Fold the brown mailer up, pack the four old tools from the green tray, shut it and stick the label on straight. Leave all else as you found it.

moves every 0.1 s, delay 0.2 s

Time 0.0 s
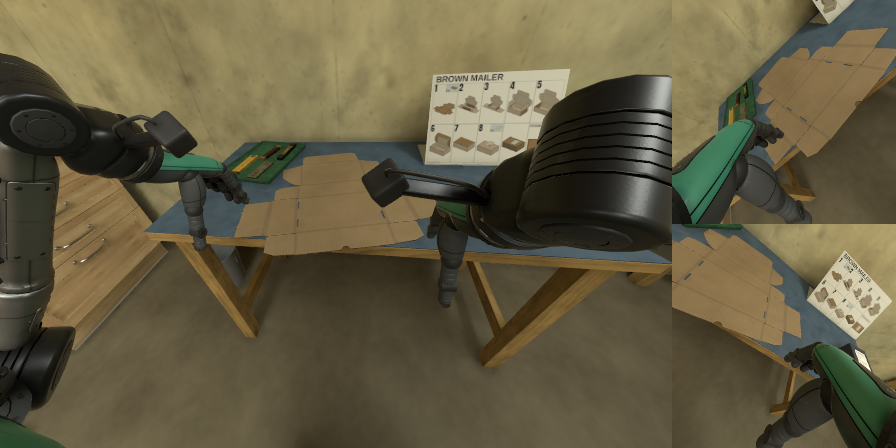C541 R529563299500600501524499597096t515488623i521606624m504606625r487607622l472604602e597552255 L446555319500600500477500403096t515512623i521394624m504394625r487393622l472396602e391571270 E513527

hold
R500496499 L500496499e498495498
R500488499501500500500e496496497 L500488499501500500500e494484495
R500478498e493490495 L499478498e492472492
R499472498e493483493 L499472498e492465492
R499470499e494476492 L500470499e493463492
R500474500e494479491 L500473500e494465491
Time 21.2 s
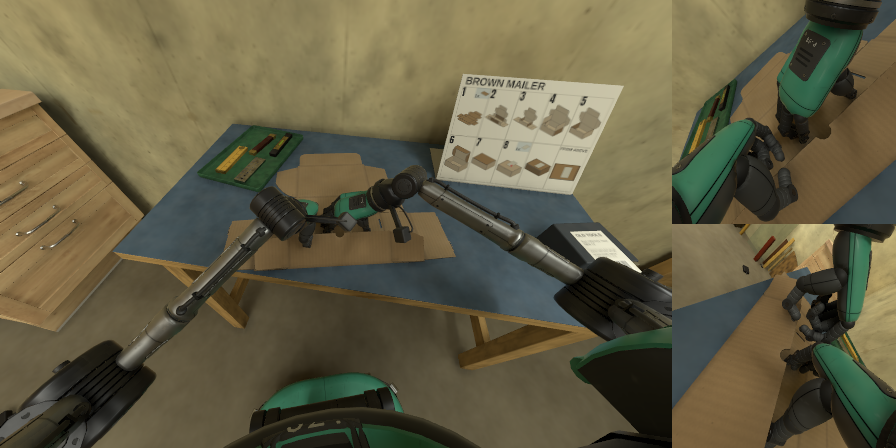C551 R505615339498597523400497501096t511490623i519602625m504601625r488603622l472601604e593573277 L482607329501600500489501401002t518467603i519442604m507457567r490460560l479460554e419592254 E491543

Rt504506502i502497501 Lr500500502l500500502
Rt504505502i502498501 L498511504t500505504
L498514504
L498516504
Rt504504502m500501501 L498517504t500503505
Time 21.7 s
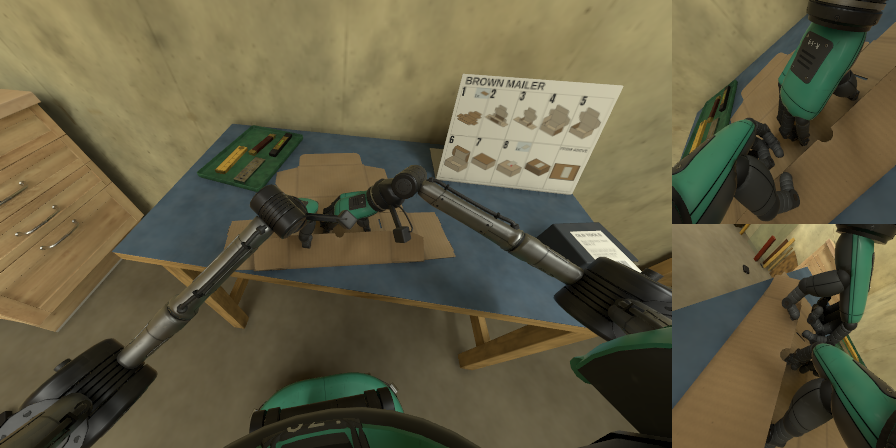C551 R505615339498597523400498501096t511490623i519602625m504601625r488603622l472601604e593573276 L482607329501600501490501401011t517472604i517434608m507457574r490460566l479461559e419591254 E491543

L498518505
Rt504503501i502499500 L498518504
Rt504505502i502498501 L498518504t500504507
Rt504511503i502496501m501499500 L498519504
Rt504514504i502495502 L497520505t500505508
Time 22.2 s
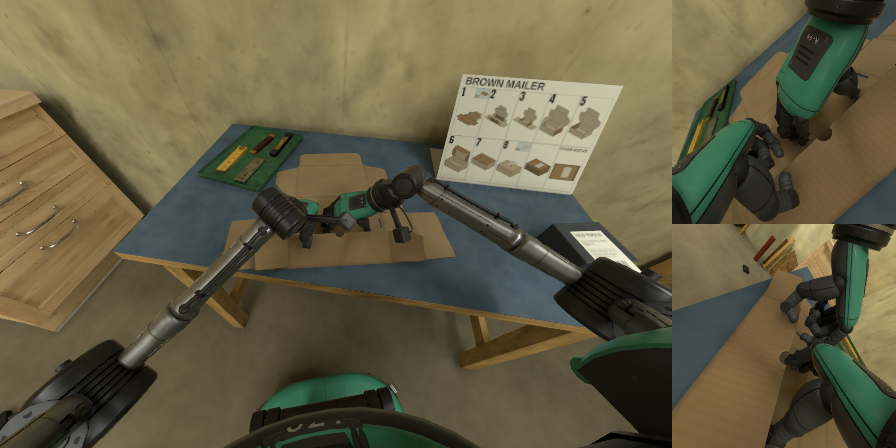C551 R505615339498597523400498502096t511489623i519602625m503600625r488603622l472601604e593573277 L482609330501600501489501401011t517472603i517434608m507457574r490460566l479461560e419592254 E491543

Rt504510503i502496501 L497521505498500501500
Rt504514504i502493502m501498501
Rt505511503i502495501 L497521506
Rt505509503i502497501m501500501 Lt501506509
Rt505507503i502498501
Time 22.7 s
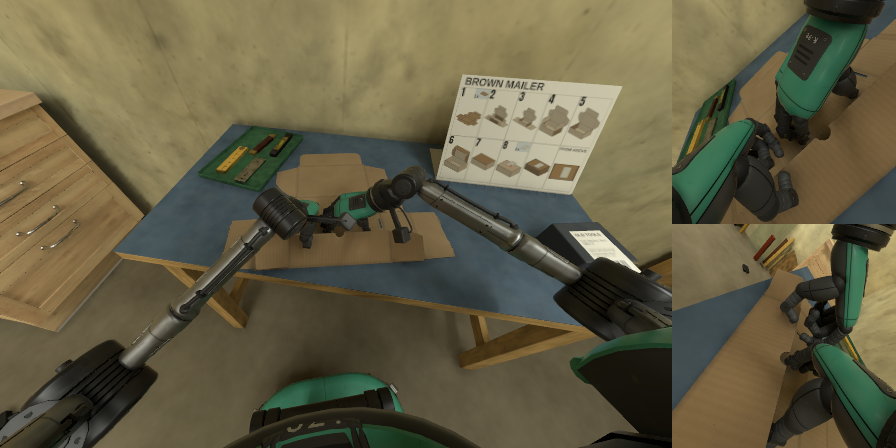C551 R505616339498597524400498502096t510490623i518601625m503601625r488603622l472601604e592573277 L483609330501600501489501401010t517471602i517434608m507457574r490460566l479461560e419592254 E491543

hold
Rt505506502i503499501
Rt505505502m501501501
R502524502
Rt505509503i502497501m501500501 Lt502507509
Rt505512503i502495501m501499500 L500503504500500500500t502510509i500497500
Rt505511503i502496501 L500499492504500500500
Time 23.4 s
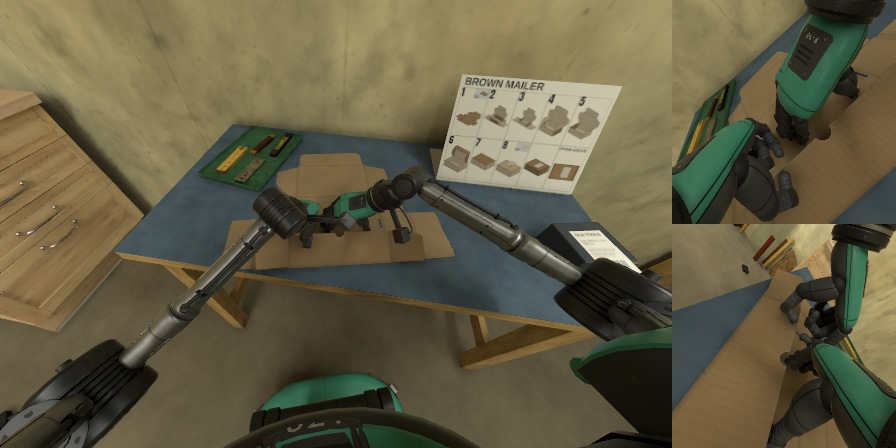C551 R505616339498597524400497502096t510490623i518601625m503600625r488603622l472601604e593573277 L482609331501600501489501401010t517471603i517434608m507457574r490460566l479461560e419592254 E491543

Rt505510503i502497501m501500501 L501497478509500499500t501512509
R504523502497500497500t504513504i502497501 L503494466512500499500t500507504
Rt504520505i502493502m500498501 L506485463513501499500t499505502i499498500
R503522502t504524504i502490502m500496501 L502479472511505499500t499503498i499496500
Rt504518504i502493502m500497501 L491476487508510499500t499496495i500498500
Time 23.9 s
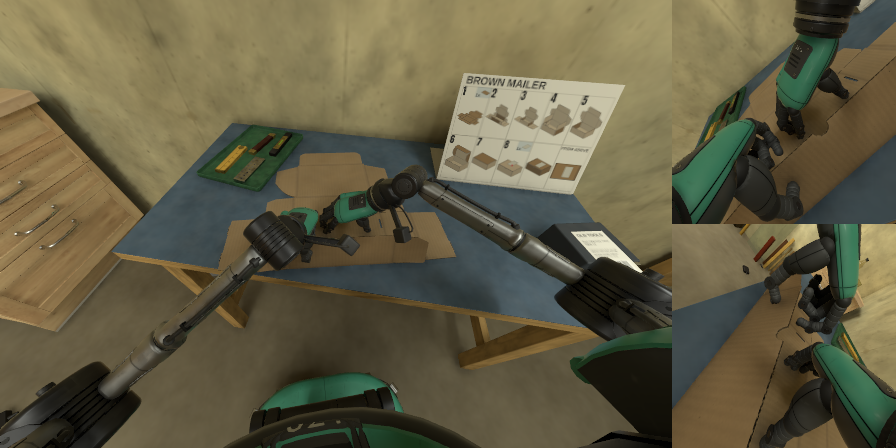C551 R505615339498597523400497501096t511490623i519601626m504600625r488603622l472601604e593573276 L483605320502599513490513401024t518483613i517431608m507457574r490460566l479461560e416594247 E491543

Rt504513504i502495502m500499501 L470482508502521500500t499497495i500496499
Rt504510503i502497501 L451490524497531501500t498499497i499495500e445468490
L441495535495537501500t498501498i499495500e446462494
L442498540496538501500e460462504
Rt504507502i502497501m500500501 L453506549497535501500e482472521
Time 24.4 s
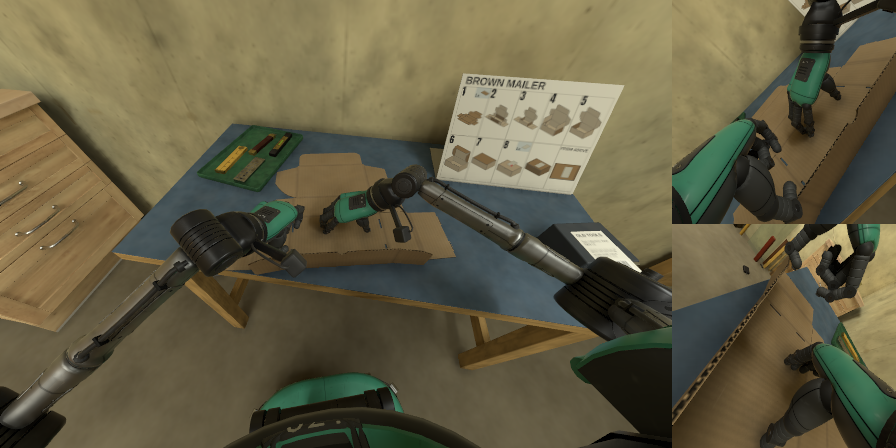C551 R505615339498597523400498501095t511491624i519602625m504601625r488603622l472601604e592573276 L471596319507598518459519411026t516482608i516425608m507457574r490460566l479461560e399588240 E491543

Rt504506502i502498501 L467515558497531502500e505484538
Rt504505502m500501500 L479523561497528502500
Rt504506502 L485526559498526502500
R503522501t504511503i502496501m500499500 L489524552498522502500
Rt504510503i502497501m500500501 L492521543499518503500
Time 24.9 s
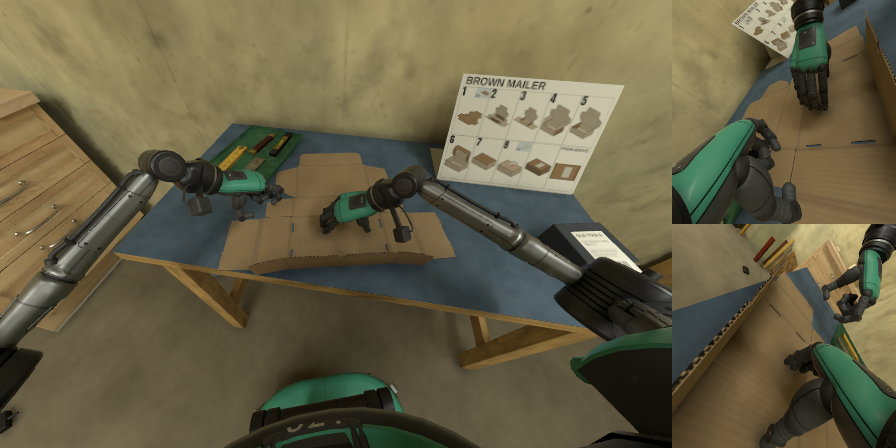C551 R505615339498597523400497501096t511490623i519601626m504600625r488603622l472601604e593573276 L453600344511599507417513446028t516483607i516423608m507457574r490460566l479461560e394575252 E491543

Rt504508503i502498501 L493518536499515503500
Rt504506502m500501501 L493517533499514503500
Rt504505501i502499500 L494515527499512502500
Rt504507502i502498500 L497510517
Rt504510503i502496501m500499500 L498506507
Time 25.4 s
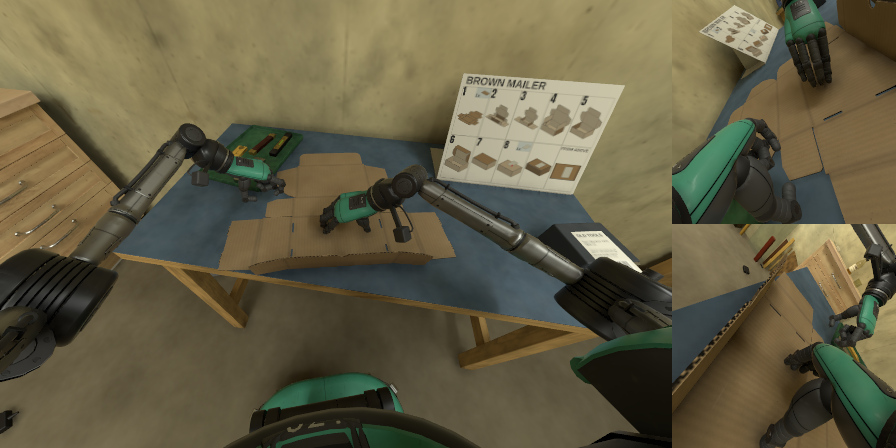C551 R505615339498597523400498501096t511490623i519602625m504600625r488603622l472601604e593573276 L449608363510600502404510473028t516483607i516423608m507457574r490460566l479461560e411566275 E491543

Rt504508502i502497501m500500501
Rt504506502
Rt504505502i502498501m500501500
Rt504504502
Rt504505502
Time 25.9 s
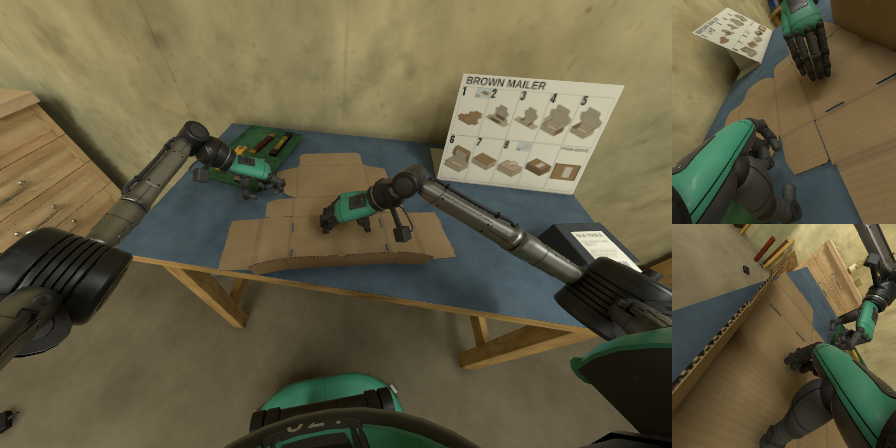C551 R505615339498597523400498501096t511490623i519602625m504600625r488603622l472601604e593573276 L449609365509600502403509476028t516483607i516423608m507457574r490460566l479461560e416562280 E491543

Rt504506502i502497501 L500504502
Rm500500501
Rt504505502i502498501
Rt504504502
Ri502499500m500501500
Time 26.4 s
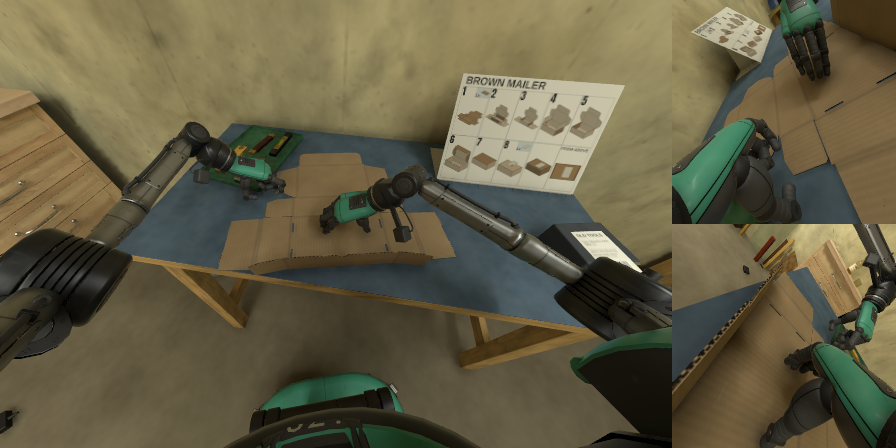C551 R505615339498597523400498501096t511490623i519602625m504601625r488603622l472601604e593573276 L449610365509600502403509476028t516483607i516423608m507457574r490460566l479461560e416563279 E491543

Rt504503501
Rt504505502 L501507503
Rt504510503i502497501m500500501 L502513503
Rt504512503 L504518502
Rt504516504i501494502m500498501 L503518502
L502513502
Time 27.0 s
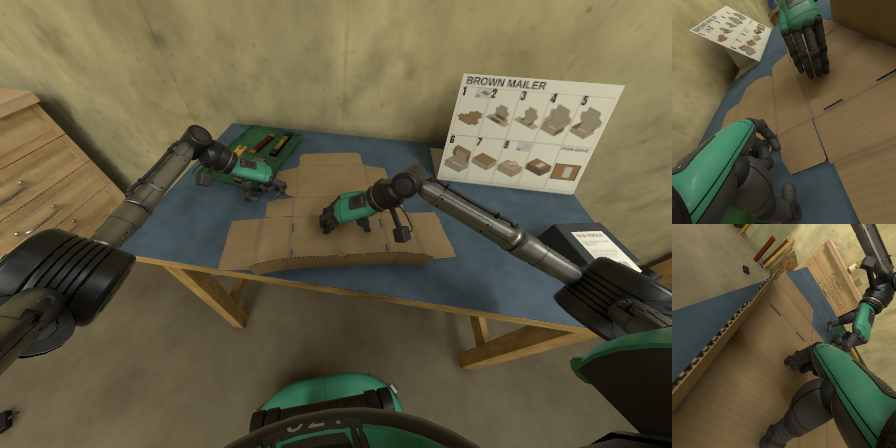C551 R505615339498597523400498502096t511489623i519601626m504600625r488603622l472601604e593573276 L449612365509600502403509476028t516483607i516423608m507457574r490460566l479461560e417563279 E491543

Rt504517504
Rt504514504i502494502m500498501
Rt504511503i502496501m500499501
Rt504508503i502497501m500500501
Rt504506502i502498501 L500503503
Rt504505502i502499501m500501501 L500504503
Rt504504502 L501505503
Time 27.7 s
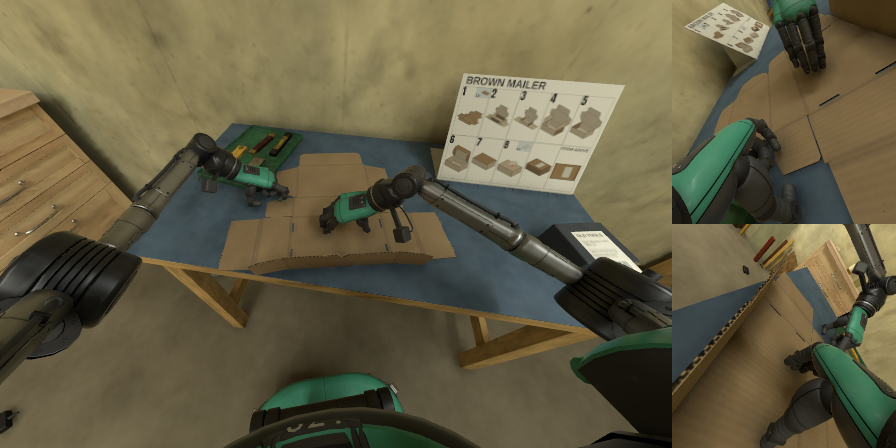C551 R505615338498597523400498501095t511490623i519601626m504600625r488603622l472601604e593573276 L450616364509600502403509476028t516483607i516423608m507457574r490460566l479461560e418564279 E491543

Ri502499500 L500506503
Rt504503501i502500500 L502506503
Rt504505501i502500500 L506506503
Rt504509503i502498501m500501501 L511505503
Rt504512504i502497501m500500501 L514505503t501500500
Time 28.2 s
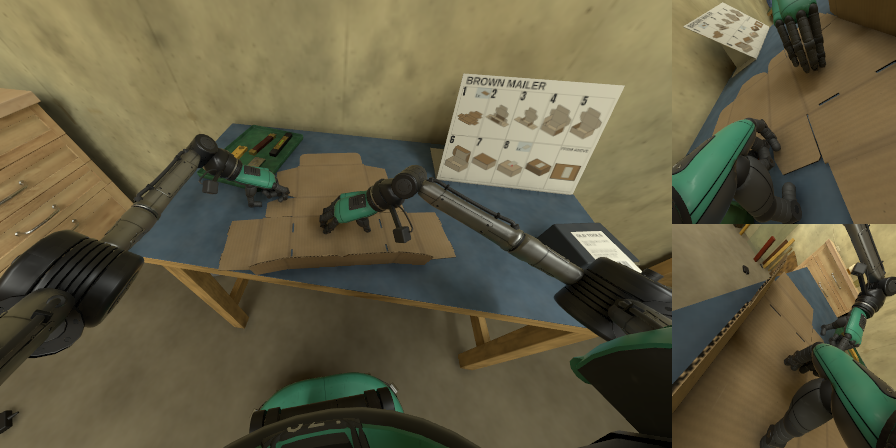C551 R505615339498597523400498502096t511489623i519601626m504600625r488603622l472601604e593573276 L450617365509600503403509476028t516483607i516423608m507457574r490460566l479461560e419564280 E491543

Rt504509503i502498501 L512505503499500500500
L507505503
Lt501499500
Rt504506502i502498500m500501500
Rt504505502i502499500 Lt501498499
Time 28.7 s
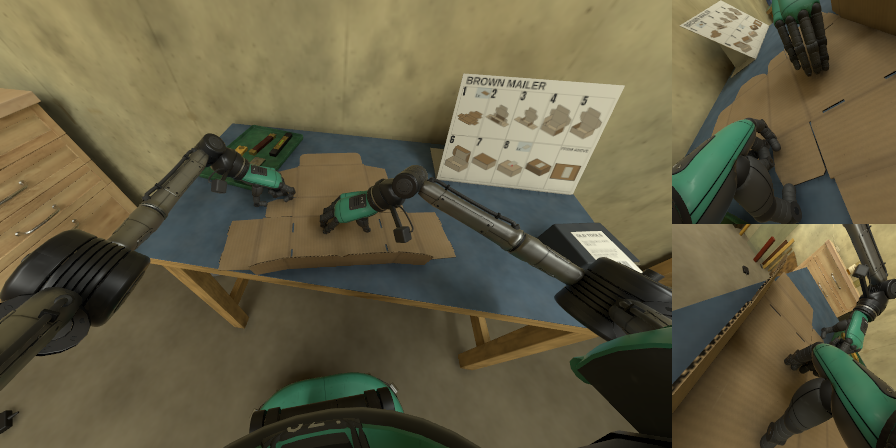C551 R505615339498597523400497501096t511490623i519602625m504600625r488603622l472601604e593573276 L454617365508600502403508476029t515485607i516423608m507457574r490460566l479461560e420564280 E491543

Ri502500500 L500502503t501497499
Rt504507503i502499501 L503501503500500497500
L506499503501500494500t502497499
Rt504506502 L507496502502500491500
Rt504505502i502498501 L506494502502500489500
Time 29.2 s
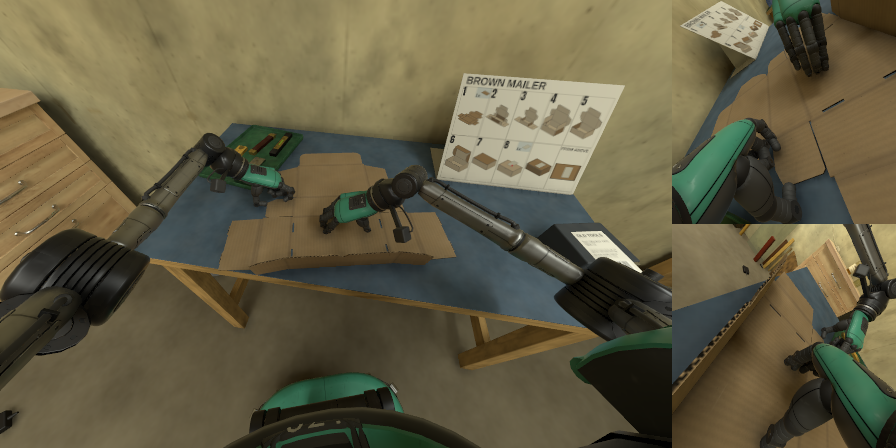C551 R505615338498597523400498502096t511490623i519601625m504600625r488603622l472601604e593573276 L454616365509600502403509476028t516484607i516423608m507457574r490460566l479461560e420564280 E491543

Rt504504502i502499501 L505493502502500487500
Rt504505502 L505492502503500485500t502496497
Rt504509503i502497501m500500501 L506491502503500486500t502495497
Rt504511503i502496501m500499500 L508490503502500488500
Rt504508502i502497501 L514486503501500490500t502495497
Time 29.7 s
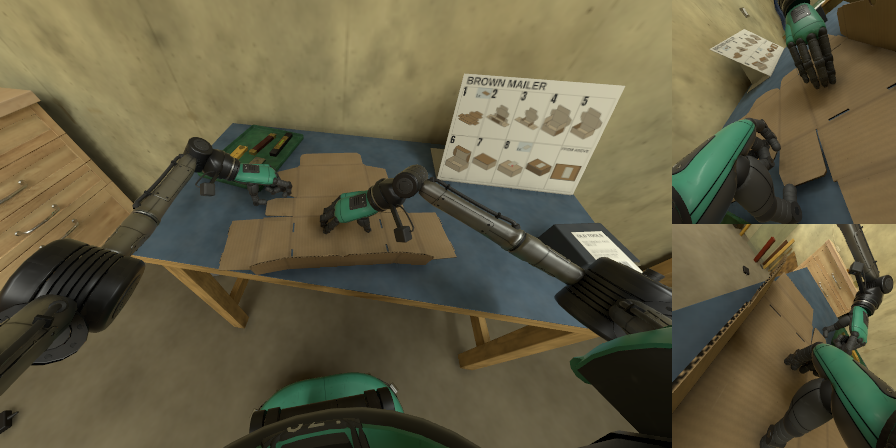C551 R506615338498597522400497501096t511489623i519602625m504601625r488603622l472601604e593573276 L455612365527596507407528477029t516485608i516423608m507457574r490460566l479461560e419566278 E491543

Rt504507502m501500500 L521482504501500492500
L531484505500500497500
Rt504509503 L541490506499500503500t501498499i500502500
Rt504507503i502498501 L546500506497500508500t500500501
Rt504506502 L546512505495500512500t500496501i501508497m500500498r500499498l500500498
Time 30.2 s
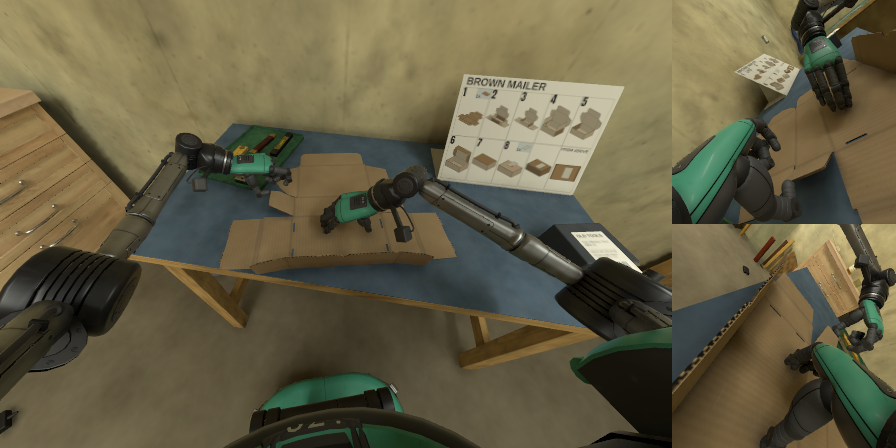C551 R506615339498597523400497502096t511489623i519602625m504600625r488603622l472601604e594573276 L459602366539591510411541478024t517480605i516423608m507457574r490460566l479461560e418568278 E491543

Rt505509503i503497501m500499501 L540522505494500516500t501490499i503516494m500500497r500500497
R503523502t505512503i503495502m500498501 L532526505494500518500t502488498i504520492m500500497l501500497
Rt505509503i503496501 L525526504495500518500t502490499i503516494m500500497r500500497l501499497
Ri502496501m500499501 L523524504495500518500t501491498i501510498m500500497r500500497
R503522501t504511503i502494502m500498501 L521527503495501519500t499513506i497490508m500500503r500500502l500500502
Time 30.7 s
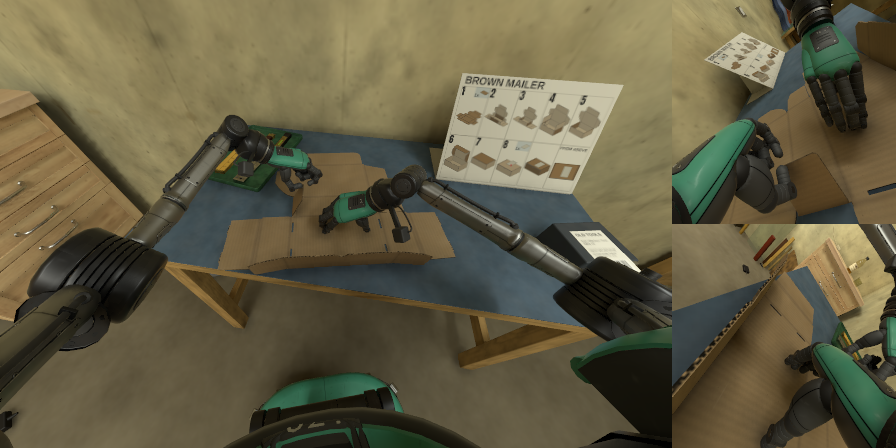C551 R505615338498597523400498502096t511490623i519602625m504601625r488603622l472601604e592573276 L478603366517598504404518477000t518463601i519439602m507457571r491460563l479461557e427564282 E491543

Rt504509503i502496502m500499501 L517530503495501519500t499513505i498490507m500500502r500500505l500502503e541474512
Rt504507502 L510524503497500514500m500500502r499499504e531479508
Rt504506502i502498501m500500501 Lt500506501m499500502r499500502l500500502
Rt504505502
Rt504504502 L498505503t500502502m500500502
